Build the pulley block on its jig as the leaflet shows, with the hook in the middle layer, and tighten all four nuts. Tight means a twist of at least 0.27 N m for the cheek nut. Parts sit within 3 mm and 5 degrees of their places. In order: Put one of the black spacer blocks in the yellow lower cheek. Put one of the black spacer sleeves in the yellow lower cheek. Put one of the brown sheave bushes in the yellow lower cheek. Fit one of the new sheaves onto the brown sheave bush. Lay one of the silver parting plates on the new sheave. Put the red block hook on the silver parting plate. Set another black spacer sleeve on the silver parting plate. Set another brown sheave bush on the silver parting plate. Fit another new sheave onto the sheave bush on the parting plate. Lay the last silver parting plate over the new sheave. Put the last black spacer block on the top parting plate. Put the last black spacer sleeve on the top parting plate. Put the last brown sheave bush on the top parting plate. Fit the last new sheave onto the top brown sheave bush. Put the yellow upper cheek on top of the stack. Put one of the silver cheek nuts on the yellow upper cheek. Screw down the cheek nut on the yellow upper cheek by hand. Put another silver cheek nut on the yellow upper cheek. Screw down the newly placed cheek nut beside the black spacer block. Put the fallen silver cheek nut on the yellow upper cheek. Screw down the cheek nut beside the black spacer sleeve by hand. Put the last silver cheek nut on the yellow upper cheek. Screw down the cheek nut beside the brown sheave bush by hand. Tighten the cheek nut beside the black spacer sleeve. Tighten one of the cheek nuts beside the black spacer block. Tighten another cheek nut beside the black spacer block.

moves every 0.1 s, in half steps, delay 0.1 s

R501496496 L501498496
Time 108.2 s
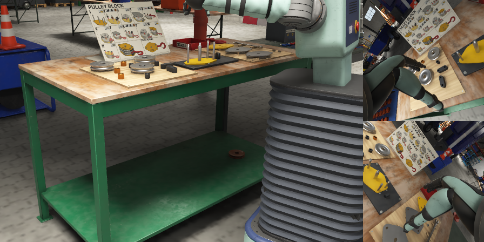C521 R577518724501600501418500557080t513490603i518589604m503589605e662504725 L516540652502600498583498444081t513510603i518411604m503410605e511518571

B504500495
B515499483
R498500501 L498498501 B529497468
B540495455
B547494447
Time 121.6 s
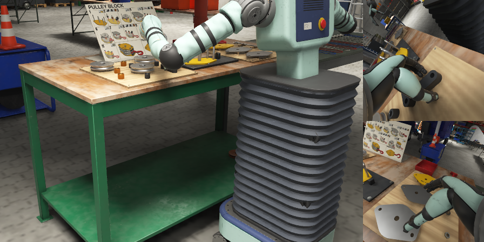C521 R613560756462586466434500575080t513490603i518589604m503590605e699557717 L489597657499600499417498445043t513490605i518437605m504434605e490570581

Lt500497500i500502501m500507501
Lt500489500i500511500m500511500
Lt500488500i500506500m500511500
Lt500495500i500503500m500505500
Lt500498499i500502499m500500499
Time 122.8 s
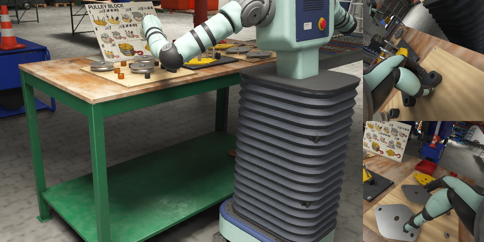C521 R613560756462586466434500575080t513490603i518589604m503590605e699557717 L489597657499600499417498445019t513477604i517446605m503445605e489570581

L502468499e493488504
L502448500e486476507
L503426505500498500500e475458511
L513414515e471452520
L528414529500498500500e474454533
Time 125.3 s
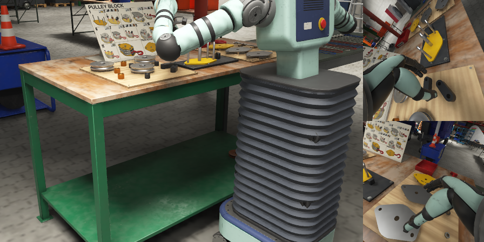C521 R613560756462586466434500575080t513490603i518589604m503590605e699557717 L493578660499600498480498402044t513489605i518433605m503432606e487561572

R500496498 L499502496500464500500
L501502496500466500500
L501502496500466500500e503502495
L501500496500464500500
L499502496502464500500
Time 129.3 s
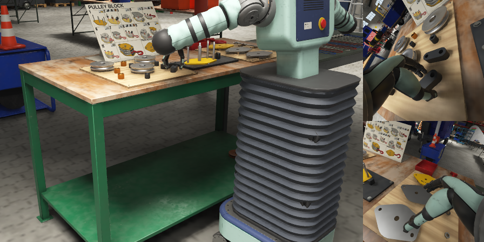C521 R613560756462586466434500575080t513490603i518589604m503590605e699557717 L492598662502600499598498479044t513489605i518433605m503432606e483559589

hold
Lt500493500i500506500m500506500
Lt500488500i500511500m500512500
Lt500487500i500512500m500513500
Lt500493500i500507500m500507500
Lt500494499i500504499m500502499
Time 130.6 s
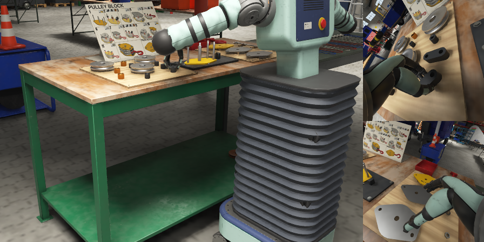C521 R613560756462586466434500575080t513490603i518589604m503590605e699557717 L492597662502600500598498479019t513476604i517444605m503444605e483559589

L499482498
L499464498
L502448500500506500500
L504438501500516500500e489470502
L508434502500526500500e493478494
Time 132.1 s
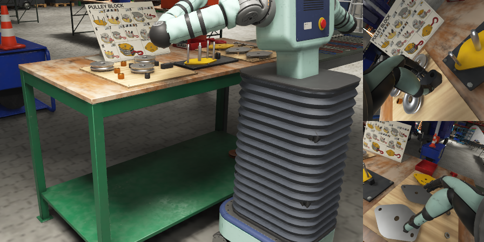C521 R613560757462586466434500575080t513490603i518589604m503590605e699557717 L502569673501600498561498420019t513476604i517444605m503444605e481555597

L527494527500536500500
L527498527500536500500e515534530
L524500528502536500500
L524498530502536500500
L524498528500536500500
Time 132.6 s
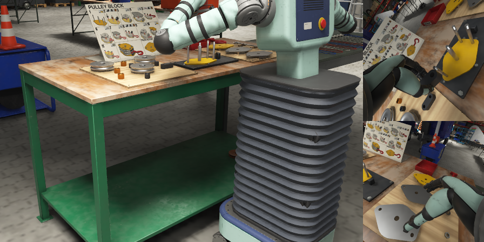C521 R613560757462586466434500575080t513490603i518589604m503590605e699557717 L509569682500600498529498404019t513476604i517444605m503444605e485563605

L524496528500536500500
L524496528502536499500t500485496i500511497
L526496529502536499500e518520535
L526494529500536500500e520516539
L526494529500536500500
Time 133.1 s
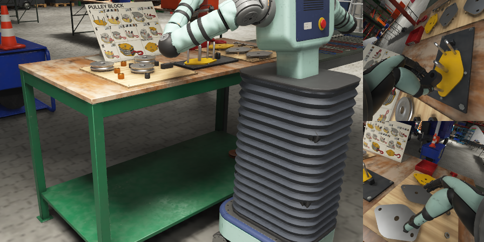C521 R613560757462586466434500575080t513490603i518589604m503590605e699557717 L515569689500600498498498400019t512476604i517445605m503444605e488566612

L526496529502536500500
L528496529502536500500
L528494529500536500500
L528494531500536500500
L527494533502536500500e522502546
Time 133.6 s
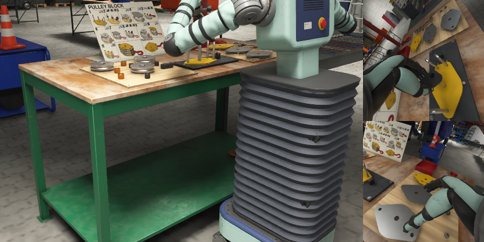C521 R613560757462586466434500575080t513490603i518589604m503590605e699557717 L523568699499600498460497408019t511476604i518445605m503444605e493566625

L527494533502536499500e526502547
L529496534500536500500e526494547
L533498536500536500500
L534500539502534500500
L531506536502528500500
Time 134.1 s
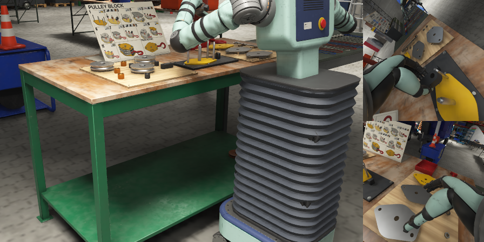C521 R613560757462586466434500575080t513490603i518589604m503590605e699557717 L531568710499600498431498428019t511476604i518445605m503444605e501564639

L526514529502516500500
L517514516502506500500t503484495
L507504504
L503498497500500500500
L499496496
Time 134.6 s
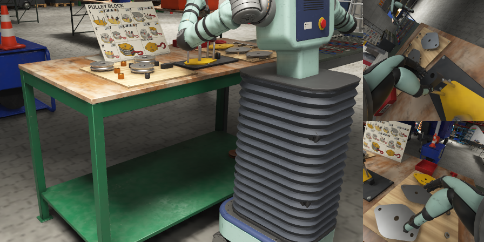C521 R613560757462586466434500575080t513490603i518589604m503590605e699557717 L536572716498600499423498436019t512476604i518445605m503444605e505565643

hold
hold
L501500496502498499500
L501504496
L499506496502500499500
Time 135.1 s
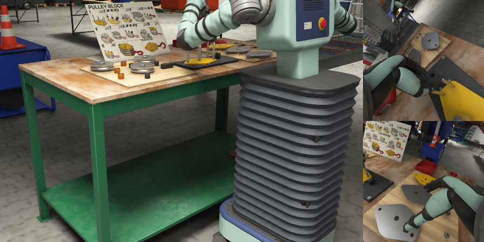C521 R613560757462586466434500575080t513490603i518589604m503590605e699557717 L536572716499600499424499436019t512476604i518445605m503444605e505565642

L499506496
L500504498
L500504498
L500506498
L499508498
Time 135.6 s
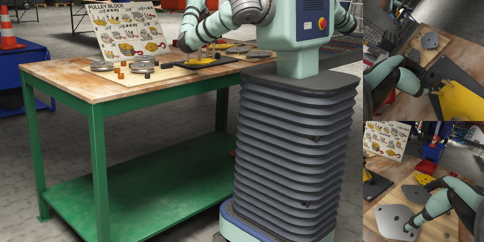C521 R613560757462586466434500575080t513490603i518589604m503590605e699557717 L536575716499600500424500436019t512476604i518445605m503444605e506567641

L499506498
L499506496
L499506496e508510500
L499504496t501484495m501504499
hold
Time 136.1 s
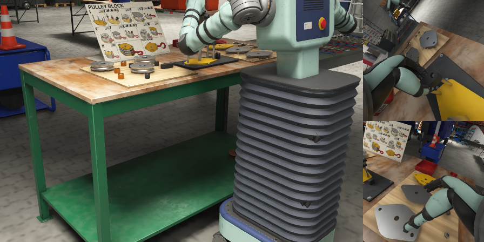C521 R613560757462586466434500575080t513490603i518589604m503590605e699557717 L536578716499600500424500436019t513476604i518445605m503444605e507570641

hold
hold
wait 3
L499494496
hold
hold
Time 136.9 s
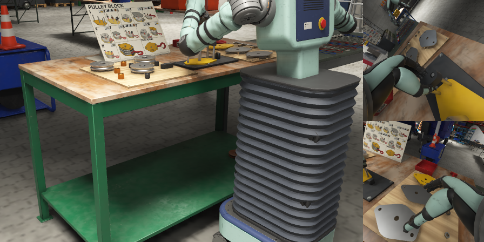C521 R613560757462586466434500575080t513490603i518589604m503590605e699557717 L536578715499600500424500435019t512476604i518445605m504444605e507570640

L499512496
L497528495
L499536498
L498540500
L499540498
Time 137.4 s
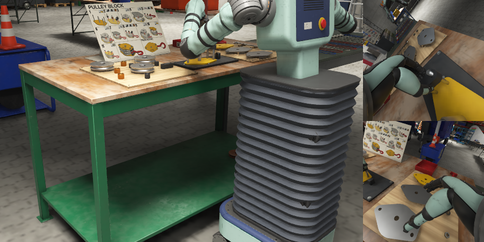C521 R613560757462586466434500575080t513490603i518589604m503590605e699557717 L536584715500600500424500436019t513476604i518444605m504444606e509573639

L500540498
L500534498e520522494
L501524496
L501510496
hold
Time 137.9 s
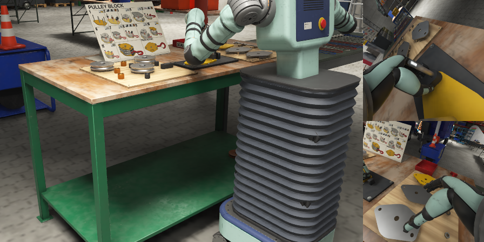C521 R613560757462586466434500575080t513490603i518589604m503590605e699557717 L536595715500600500424500435019t513476604i518444605m504444606e513579636

hold
hold
Lt501492498i500506498m500503499
L499494498t501500500i500501500m500501500
L499490496t500501500i500499500m500499500
L501482496t500501500i500498500m500498500
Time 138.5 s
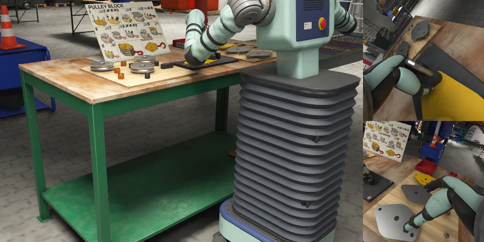C521 R613560757462586466434500575080t513490603i518589604m503590605e699557717 L536595716499600500424500436020t513477604i518444605m504443606e513579636

L500464498t500502500i500498500m500497500
L499446498t500503500i500497500m500497500
L499424498t500509500i500492500m500492500
L495410497t500510500i500491500m500492500
L467420484500494500500e464456506
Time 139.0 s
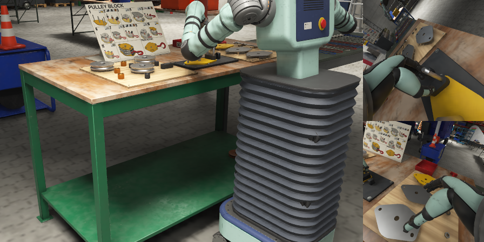C521 R613560757462586466434500575080t513490603i518589604m503590605e699557717 L536581715499600500424500436032t513482605i518438606m504437606e507570640

L435440468500488500500e459470482
L417466460500484500500t500502500e457482463
L410484456498480500500e461492454
L408494456498480500500
L405498457500480500500
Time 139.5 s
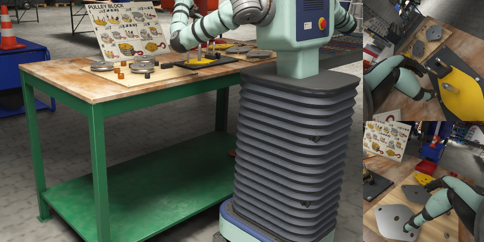C521 R613560756462586466434500575080t513490603i518589604m503590605e699557717 L519570708499600500432499427043t513488605i518433606m504433606e497566633

L405498457500478500500
L408498456498476501500e478498456
L409498458498476501500e484496463
L407500460500478502500e483494465
L407504460500478502500e485494466
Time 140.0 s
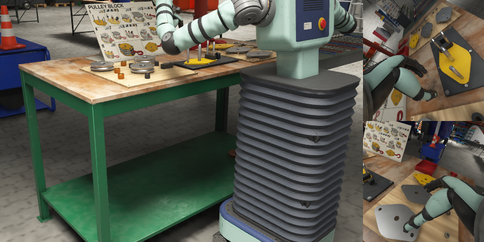C521 R613560757462586466434500575080t513490603i518589604m503590605e699557717 L493570697499600499449499414043t513489605i518433606m504432606e490565619

L409514458500480500500e491500469
L420530463500482500500
L437550471498482501500
L463554483500486502500
L485548492500492502500
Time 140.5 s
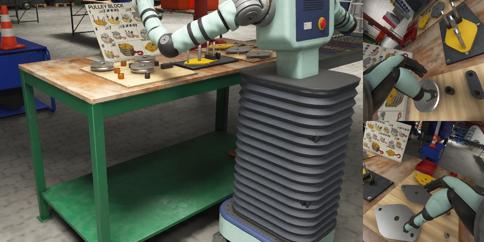C521 R613560756462586466434500575080t513490603i518589604m503590605e699557717 L468579687500600498468498405044t513489605i518433606m504432606e489568610

L499528496500496502500
L502508499
hold
hold
hold
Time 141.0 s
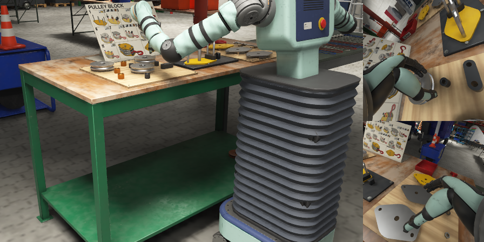C521 R613560756462586466434500575080t513490603i518589604m503590605e699557717 L468585687499600498470498405044t513489605i518433606m504432606e490570609

hold
hold
L502496499
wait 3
L510510494t500497500i500502500m500502500
L516526492t500491499i500505499m500504499
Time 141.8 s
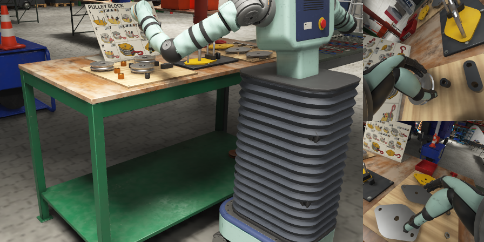C521 R613560757462586466434500575080t513490603i518589604m503590605e699557717 L468585687499600498470498405043t513489605i518433606m504433606e490570609

L519540490t500496500i500502500m500502500e522532493
L518548492t500501500e526536494
L512542494
L505532497i500499500
L500516498
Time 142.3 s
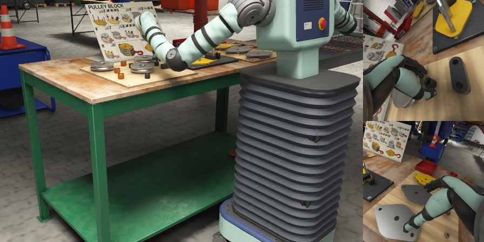C521 R613560756462586466434500575080t513490603i518589604m503590605e699557717 L472596686499600498470498405039t513486604i518435606m504435606e495578606

hold
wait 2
Lt500494500i500506500m500507500
Lt500489500i500512500m500512499
Lt500488500i500512500m500513499
Lt500489500i500506500m500506500
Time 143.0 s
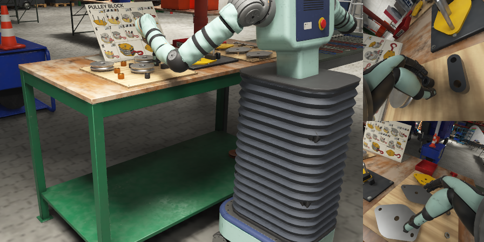C521 R613560756462586466434500575080t513490603i518589604m503590605e699557717 L472598686499600498470498405026t513480605i518442606m504443605e496579606

Lt500496500i500506500m500505500
Lt500500499i500503499m500501499
Lt500495498i499506498m500503498
Lt501489496i499508497m500504498
Lt501491497i500504498m500502499
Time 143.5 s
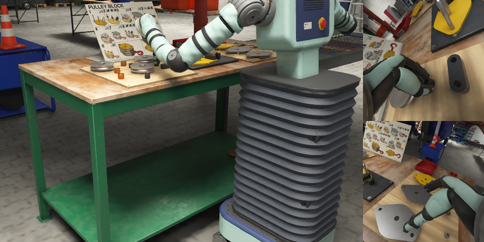C521 R613560757462586466434500575080t513490603i518589604m503590605e699557717 L472598686499600498470498405017t513477604i518448605m504447605e496579606

L500496498t501491498i500505499m500503500
L500494498m500503499
L500492498
L500484498
L500470498
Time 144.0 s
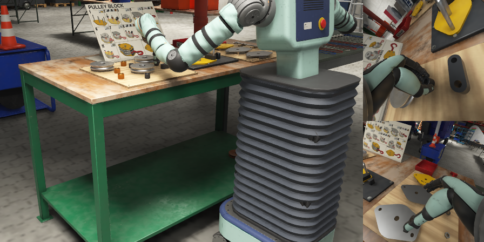C521 R613560756462586466434500575080t513490603i518589604m503590605e699557717 L472597686499600498470498405016t513476604i518447605m504447605e496578606

L502450500500498500500
L504430501500494500500
L515418499500488500500e478468505
L529410501500480500500e479468503
L546418505500476500500t501490497i499507498m500504499e481470504
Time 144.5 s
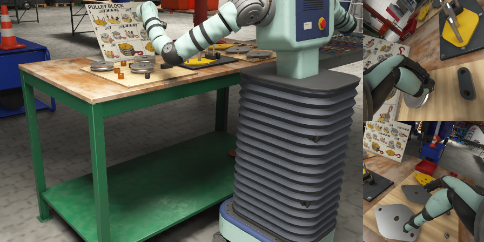C521 R613560757462586466434500575080t513490603i518589604m503590605e699557717 L474580686499600498477498403016t513476604i518447605m504447605e490570606

L565438511500476498500t501488496i499508497
L579458514500474498500
L591480515500474498500m500504498
L593494516500478498500m500505498e505504522
L588502512500482498500e510508527
